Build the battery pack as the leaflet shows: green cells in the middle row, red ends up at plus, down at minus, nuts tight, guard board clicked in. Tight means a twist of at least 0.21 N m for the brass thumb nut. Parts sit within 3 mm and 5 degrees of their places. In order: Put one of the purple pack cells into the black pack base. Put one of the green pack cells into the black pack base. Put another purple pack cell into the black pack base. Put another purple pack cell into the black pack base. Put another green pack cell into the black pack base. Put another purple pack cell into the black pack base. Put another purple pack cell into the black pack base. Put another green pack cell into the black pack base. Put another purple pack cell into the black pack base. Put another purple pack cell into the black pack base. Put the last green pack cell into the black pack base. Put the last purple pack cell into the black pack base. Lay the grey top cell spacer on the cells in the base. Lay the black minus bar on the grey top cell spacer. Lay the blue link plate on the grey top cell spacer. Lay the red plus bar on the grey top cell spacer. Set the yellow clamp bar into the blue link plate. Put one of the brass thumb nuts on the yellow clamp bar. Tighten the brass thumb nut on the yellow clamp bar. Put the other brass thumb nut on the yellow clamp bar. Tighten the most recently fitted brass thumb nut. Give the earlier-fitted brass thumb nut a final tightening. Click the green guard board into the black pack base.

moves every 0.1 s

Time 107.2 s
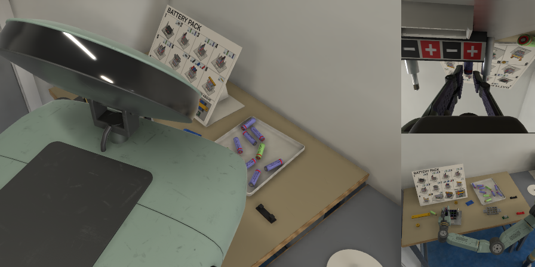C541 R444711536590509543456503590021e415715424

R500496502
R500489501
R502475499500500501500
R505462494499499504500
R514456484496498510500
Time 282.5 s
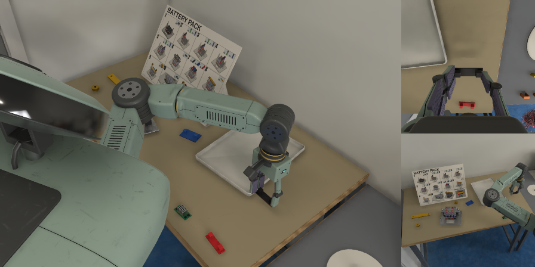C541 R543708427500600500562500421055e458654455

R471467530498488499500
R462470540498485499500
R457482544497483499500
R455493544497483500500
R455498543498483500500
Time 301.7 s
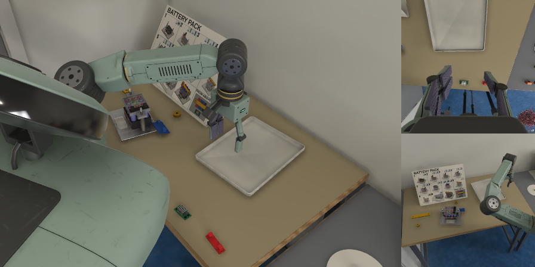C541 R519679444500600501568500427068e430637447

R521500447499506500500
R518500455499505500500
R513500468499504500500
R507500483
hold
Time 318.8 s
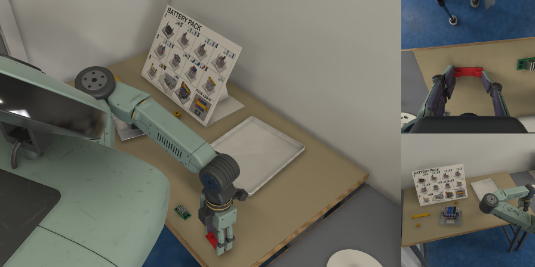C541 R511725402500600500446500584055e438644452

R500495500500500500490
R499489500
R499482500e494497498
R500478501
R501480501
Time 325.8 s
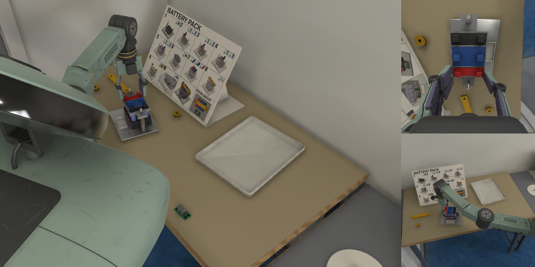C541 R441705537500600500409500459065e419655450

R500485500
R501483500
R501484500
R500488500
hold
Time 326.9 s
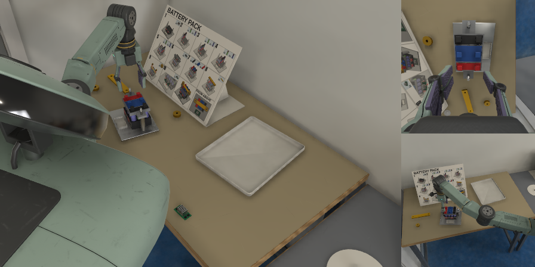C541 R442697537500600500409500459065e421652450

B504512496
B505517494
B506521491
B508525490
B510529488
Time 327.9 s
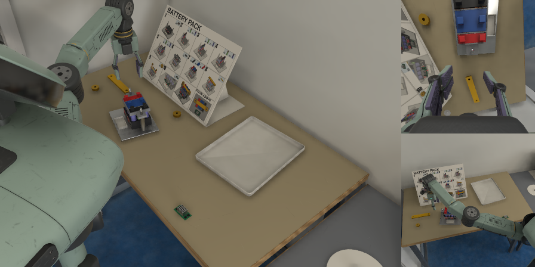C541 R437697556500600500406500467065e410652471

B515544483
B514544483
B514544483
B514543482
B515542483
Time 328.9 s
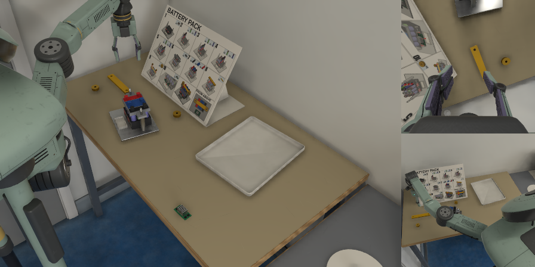C541 R433697585500600500402500478065e396652504

B509527489
B507523491
B506518493
B504513495
B503509496
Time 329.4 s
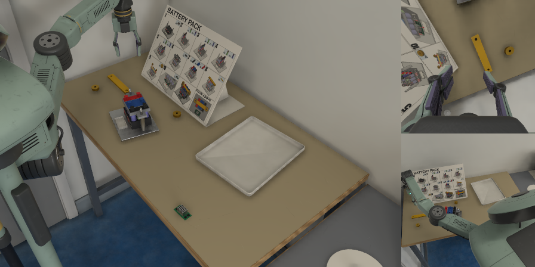C541 R432697593500600500402500481065e393652513

B501505498
hold
hold
hold
hold
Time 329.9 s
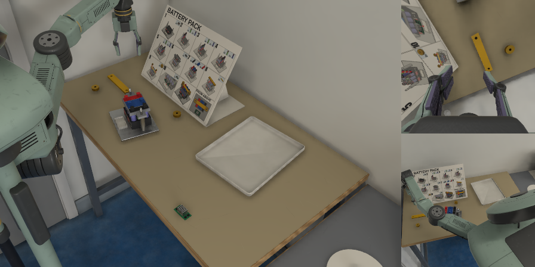C541 R432697593500600500402500482065e392652514

R500500499500503500473
R500499497500508500500
R499499494500520500500
R498500491500532500500
R498500489500542500500
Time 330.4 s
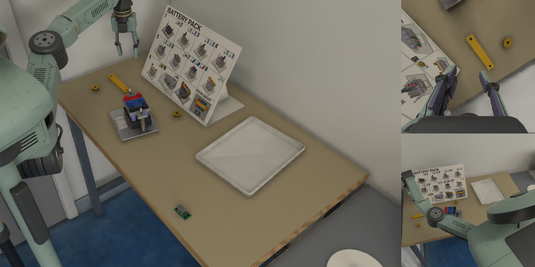C541 R432697591500600501400500510044e388652513

R499500487500547500500
R499500485499550500500
R498500485499550500500
R498500485499550500500
R498500485500550500500
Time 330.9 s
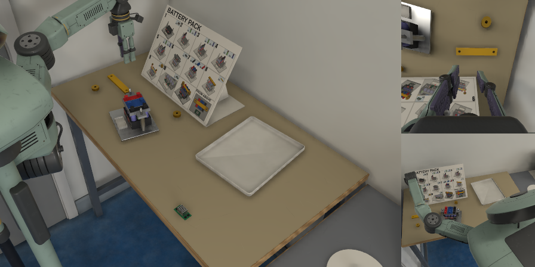C541 R431697583500600500447500585038e379652511

R498501486500550500500
R498505486499550500500
R499513486499550500500
R498522486500550500500
R498530486500549500500
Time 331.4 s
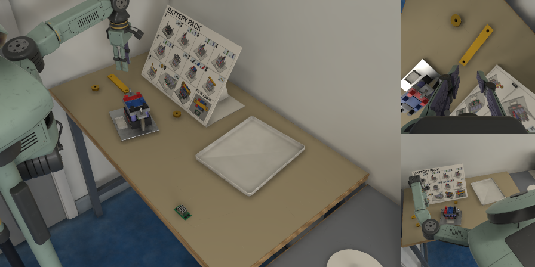C541 R430702576500600501536499593038e370656510

R497533486499545500500
R499532490499533500500
R500528494500522500500
R500520497500511500500
R500511499
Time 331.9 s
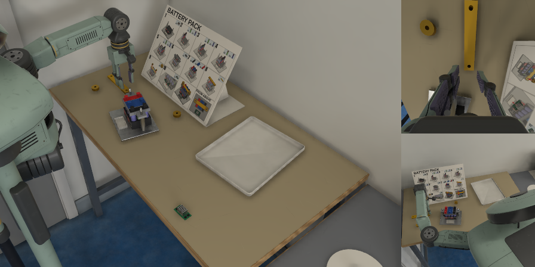C541 R430717571500600500579500561038e365664509

R500504501
R500501501500500500500
R500500500
hold
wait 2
R500502501
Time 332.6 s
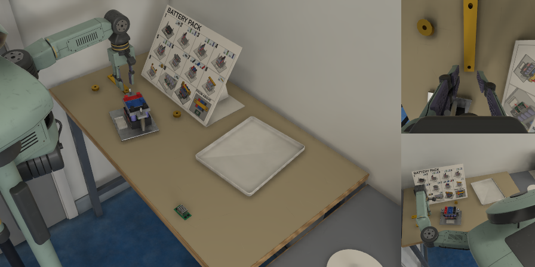C541 R430718571500600500579500561038e365665509

R500504503500501500500
R499508503
R499511503
R500513501
R501513500
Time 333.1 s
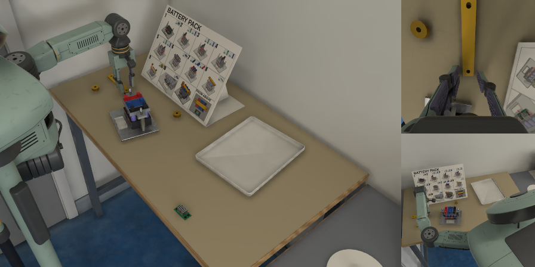C541 R430723572500600500580500560038e365667509

R501510499
R500506500
R500503500
hold
R500500500500500500462
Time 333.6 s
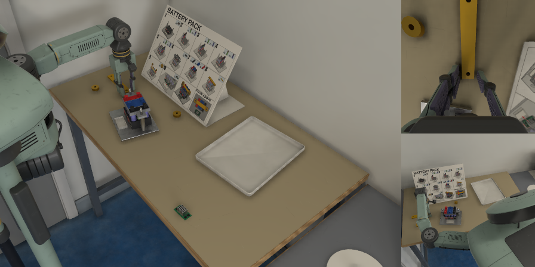C541 R430726572500600500580500560038e365668509

hold
hold
hold
hold
hold
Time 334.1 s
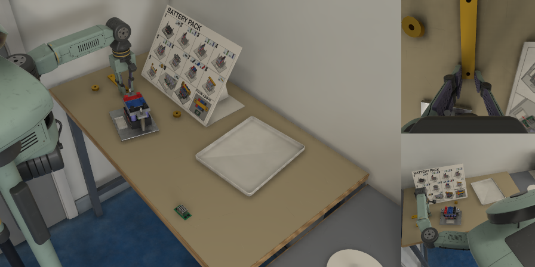C541 R430726572500600500580500560025e365668509

R500499500
R500494500
R500488500
R500481500
R500477500
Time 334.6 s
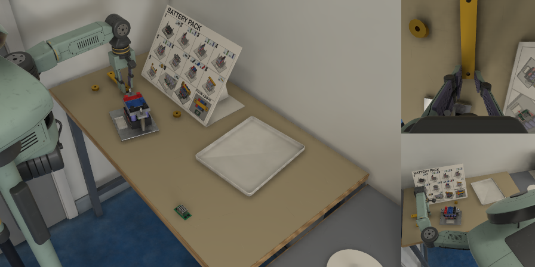C541 R430721572500600500580500560025e365666509

R500480500
R500485500
R500492500
hold
hold
R500500500
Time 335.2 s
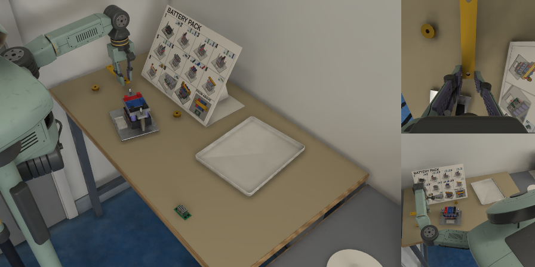C541 R430715572500600500580500560025e366663509

hold
R500497499
R500493499
R503483491500501500500
R508469478500503500500
R514462463500504501500e493484494
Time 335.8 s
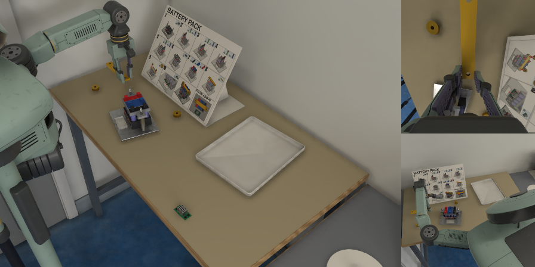C541 R431707568500600500581500559025e365659508

R519463450500506501500e492477492
R521474443499507500500e490472489
R523485439499507500500e492479491
R522495437499506500500e496490495
R523499436499507500500e500494498
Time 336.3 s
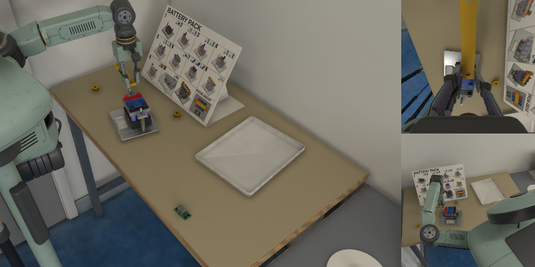C541 R443695538499600502587500549025e360648504

R521500440498507500500e503495500
R519501448498506500500
R515502461499504500500
R509503477
R505504489499501499500
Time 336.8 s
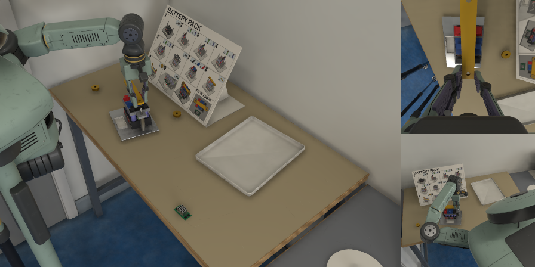C541 R451696515499600501591501541025e363646504

R502507496
R500507499
hold
hold
hold
R500501500
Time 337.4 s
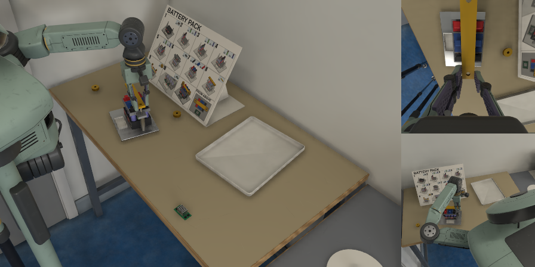C541 R452698513500600500591500541025e363647504

R499503500
R499504500
R500504500
R501504500
R501503500500499500500
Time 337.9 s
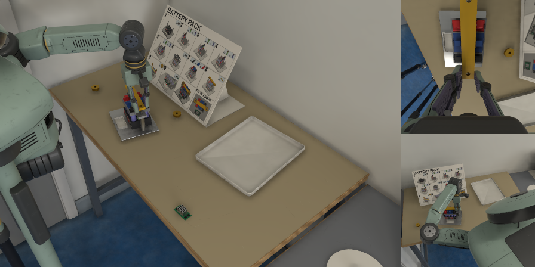C541 R452700514500600500591500541025e362648505

R500502500500500500500
R500502500
R500502500
R500502500
R500502500
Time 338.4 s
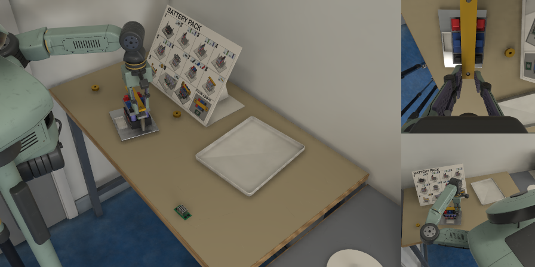C541 R452702513500600500591500541025e362649505

R500502500
hold
hold
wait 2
R500502500
R500503500
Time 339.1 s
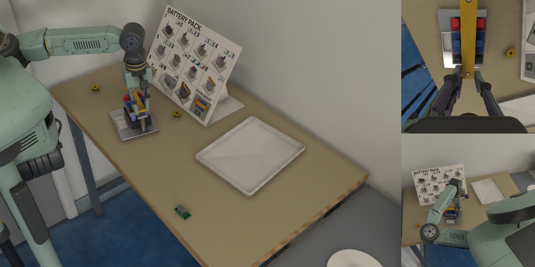C541 R452702514500600500591500541025e362649505

R500504500499500500500
R500503500
R500503500499500499500
R500502500499500499500
R500502500
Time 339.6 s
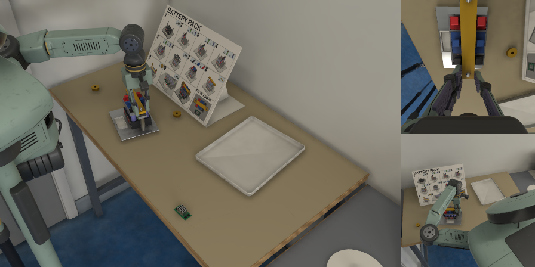C541 R452704514501600498591500541025e362651505

hold
R500502500
R500503500
R500503500
R501502500
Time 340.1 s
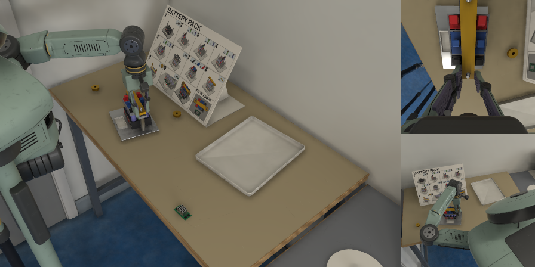C541 R452705514501600499591500541025e362651505

R500503500500500500500
R500503500500500500500
R500502500500500500500
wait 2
R500501500
R500501500500500500515
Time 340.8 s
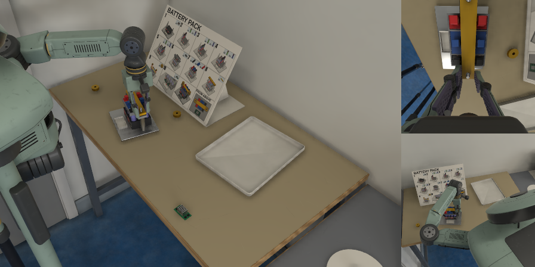C541 R452706513500600499591500541025e362651505

R500501500500500500510
hold
hold
R500498500
R500494501
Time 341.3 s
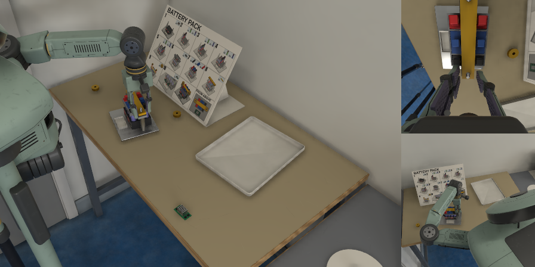C541 R452705513500600499591500541035e362651505

R500489501
R500484500
R501481501500499500505
R504486503500495500500
R508494506500488500500
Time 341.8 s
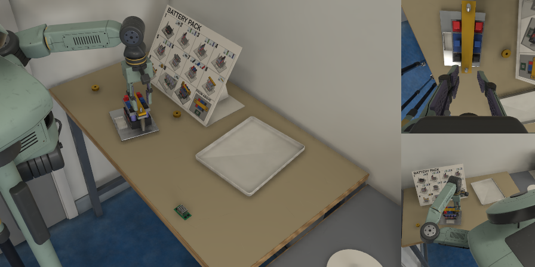C541 R453698515501600499589500546040e363647505

R514499511500476501500
R522500517500464501500
R528500520500456500500
R530502521500452500500
R530509522501451500500
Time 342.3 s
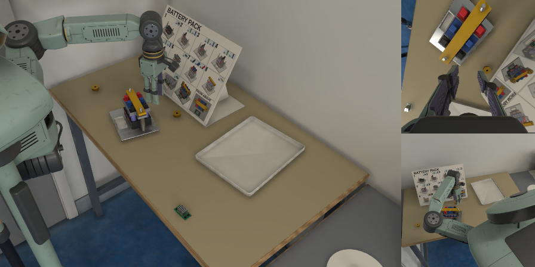C541 R466699524500600499535501594040e376641507

R530518522501451500500e531510511
R530527521501453500500e529519512
R527533519501457500500
R521533515501467500500
R513529510501478499500
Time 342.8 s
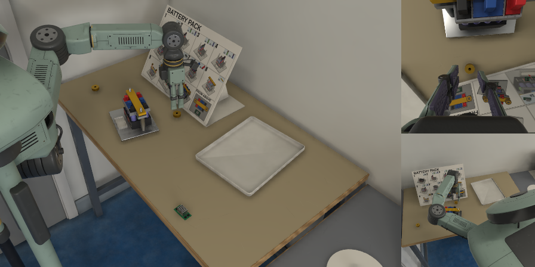C541 R479713534499600499463501593040e392647512

R506521505501489499500
R501512502
R500505500
hold
hold
hold
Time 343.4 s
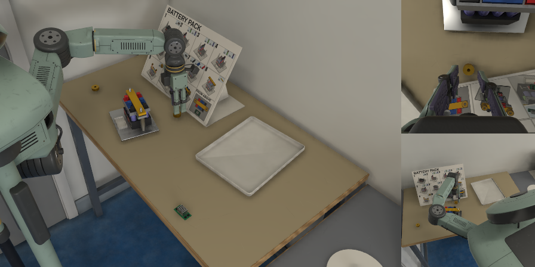C541 R480718535500600500457500590040e393650513

R499504500
R499508501
R498512501
R499514501
R499513500
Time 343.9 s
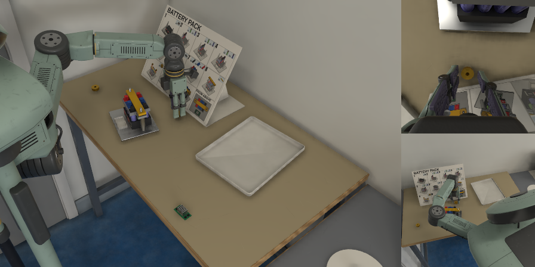C541 R480723535500600500457500590040e392652514

R500509500
R500505500
hold
hold
R500500500500500500460
hold
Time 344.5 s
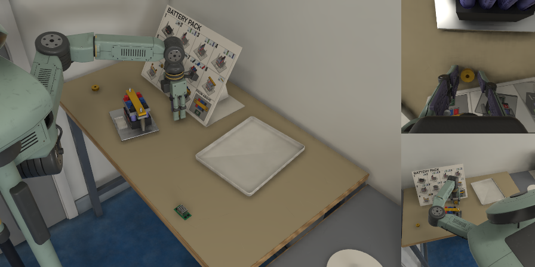C541 R479725535500600500457500590040e392653514

hold
hold
hold
hold
R500499500
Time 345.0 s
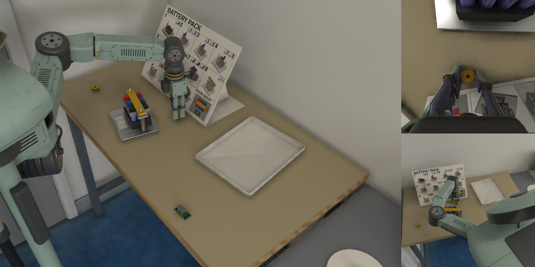C541 R479725535500600500457500590028e392653514

R500495500
R500489500
R500482500
R499478500
R499480499
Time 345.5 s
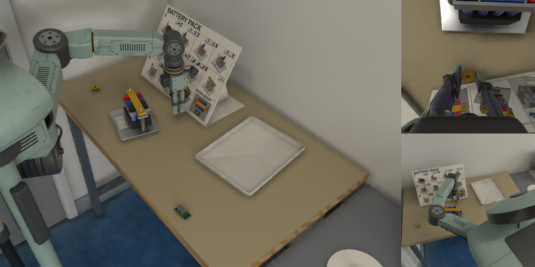C541 R479718535500600500457500590028e392650513

R500485500
R501492500
hold
R500500500
hold
hold
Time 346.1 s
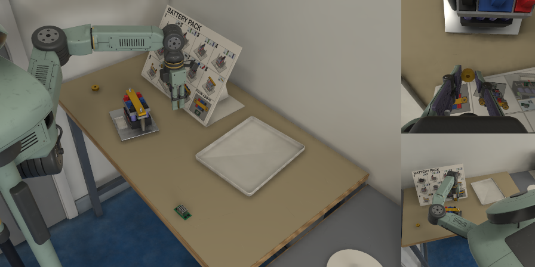C541 R479714535500600500457500590028e392648513

hold
R500497500500499500500
R499491500500497500500
R496478498500490500500
R492468495500482500500
R488464491500471500500e487486494
